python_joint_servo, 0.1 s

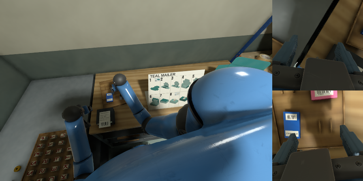R joints -9 15 112 -6 -104 13, 568 -164 125, 39 -4 -92, -11 -99 -1, 94. L joints -16 5 123 -8 -100 12, 516 123 129, 48 0 -88, 0 -100 -1, 84. Torso joints 711. Base. Camera 95 -37 768, 50 -30 -81, -51 -86 0
right.servo_j([-0.149, 0.253, 1.949, -0.096, -1.812, 0.223])
right.gripper.move(0.094)
left.servo_j([-0.280, 0.087, 2.154, -0.140, -1.752, 0.217])
left.gripper.move(0.084)
torso.move(0.711)
base.move(0.000, 0.000, 0.000)

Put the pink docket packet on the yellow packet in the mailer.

right.servo_j([-0.090, 0.388, 1.751, -0.089, -1.795, 0.227])
left.servo_j([-0.280, 0.087, 2.154, -0.140, -1.753, 0.217])
